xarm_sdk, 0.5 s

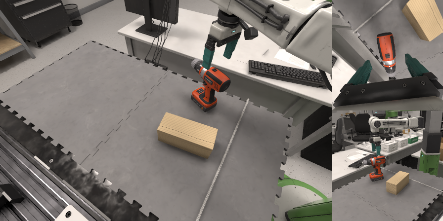R 470 365 241, 0 0 -100, -37 93 0, 94. Camera 49 649 574, 59 -14 -80, -24 -97 0
arm.set_servo_cartesian([469.5, 364.7, 240.8, 180.0, 0.0, -158.4])
arm.set_gripper_position(850)

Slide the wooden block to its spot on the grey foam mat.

arm.set_servo_cartesian([461.3, 371.5, 241.6, 180.0, 0.0, -156.7])
